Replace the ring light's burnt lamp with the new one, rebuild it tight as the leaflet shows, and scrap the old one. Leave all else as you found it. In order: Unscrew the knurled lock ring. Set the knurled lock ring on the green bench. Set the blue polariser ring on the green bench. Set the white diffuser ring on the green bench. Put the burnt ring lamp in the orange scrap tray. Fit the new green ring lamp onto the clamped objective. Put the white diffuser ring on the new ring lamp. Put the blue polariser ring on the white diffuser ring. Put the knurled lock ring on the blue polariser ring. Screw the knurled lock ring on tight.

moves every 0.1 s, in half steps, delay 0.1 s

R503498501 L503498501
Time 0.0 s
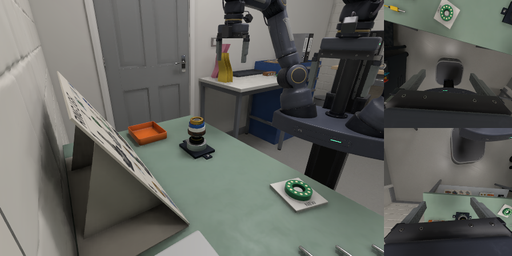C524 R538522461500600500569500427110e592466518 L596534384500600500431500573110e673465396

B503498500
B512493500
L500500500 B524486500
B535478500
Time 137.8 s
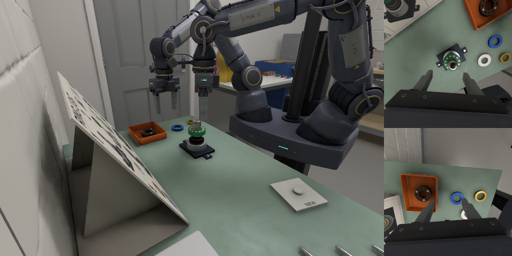C524 R475567440501600500572499569068e517473495 L510555395499600499500501600075e586477388

R504498499 L573496429500484500500
R513502498 L575496428500482500500
R527504497 L574500430500482500500
R546508494 L577508431500484500500
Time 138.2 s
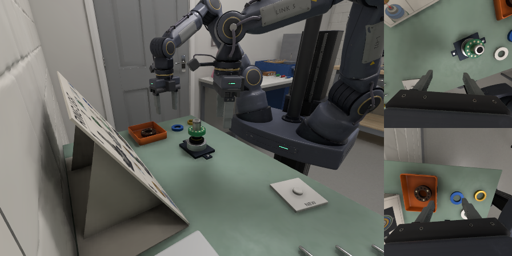C524 R476568439501600500572499569068e518473496 L526555379499600499487500599075e603471381

R561510494 L579516430499486498500
R566512491 L576520434501486497500
R567514490 L575520432502484499500
R569516489 L573520433500484500500
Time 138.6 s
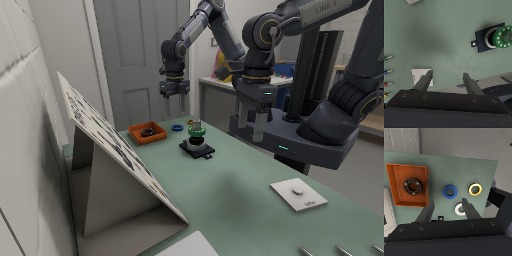C524 R488570438500600500572500569068e522471496 L542558365500600500476500597075e614468378

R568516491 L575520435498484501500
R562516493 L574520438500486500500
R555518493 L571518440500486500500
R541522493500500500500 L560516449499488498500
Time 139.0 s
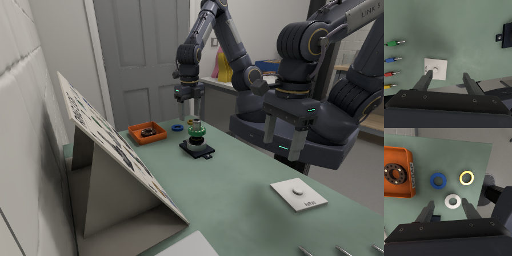C524 R501574436500600500572500569068e524469495 L556562352500600500466500594075e623468376

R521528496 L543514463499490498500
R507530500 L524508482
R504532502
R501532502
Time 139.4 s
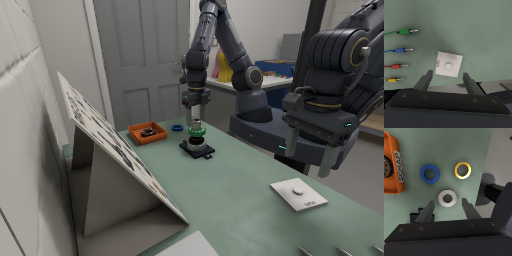C524 R505579435500600500572500569068e521470493 L564565345500600500461500592075e625468375

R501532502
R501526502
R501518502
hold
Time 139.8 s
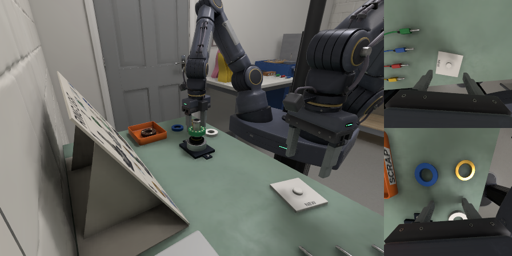C524 R505585435500600500572500569068e518472490 L564565345500600500461500592075e625468375

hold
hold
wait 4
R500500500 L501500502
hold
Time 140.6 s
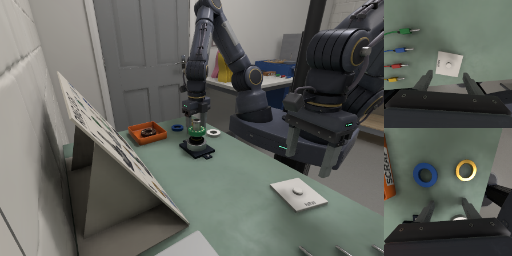C524 R505586435500600500572500569068e517473490 L564565345500600500461500592075e625468375

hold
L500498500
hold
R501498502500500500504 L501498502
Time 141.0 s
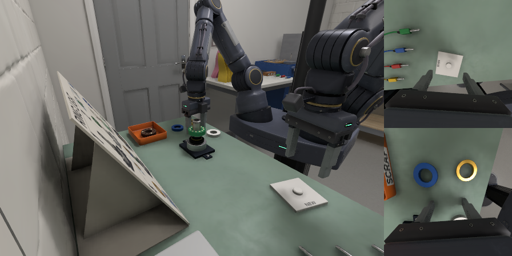C524 R505586435500600500572500569068e517473490 L564565345500600500461501592075e625468375

R501492502
R501484502
R503474501
R503470498498502501500
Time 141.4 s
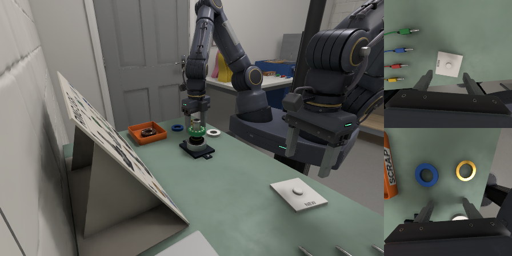C524 R504584435500600500573500569072e518472490 L564565345500600500461500592075e625468375

R509470496
R517474496
R528484491
R539492487
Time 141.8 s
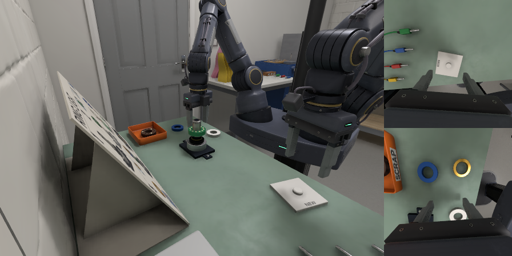C524 R507579434500600499573501568072e522470493 L564565345500600500461500592075e625468375

R547496484
R546498482
R546498482
R546498482
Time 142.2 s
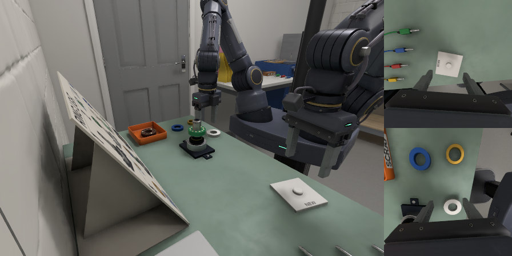C524 R516578430500600500573500568072e523469490 L564565345500600500461500592075e625468375

R536502486
R525508491
R512510497
R504508499
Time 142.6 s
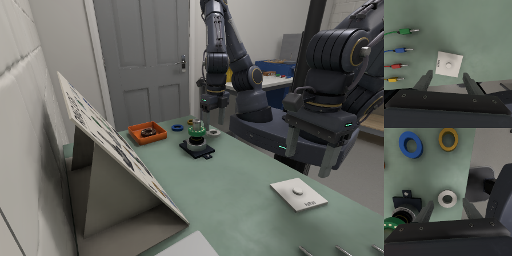C524 R522579428500600500573500568072e522469488 L564565345500600500461500592075e625468375

hold
hold
R501500502
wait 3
R501502502
R500506500
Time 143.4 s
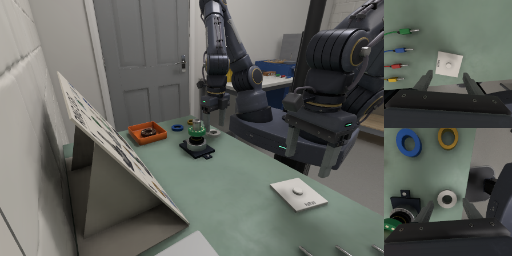C524 R522580428500600500573500568072e521470487 L564565345500600500461500592075e625468375

R498510501
R498512501
R498512501
R500512500
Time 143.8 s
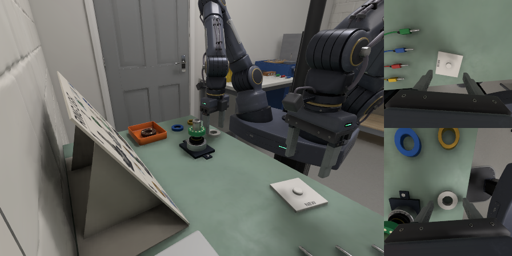C524 R521583428500600500573500568072e520471485 L564565345500600500461500592075e625468375

R502512499
R503510501
R501510502
R501508502
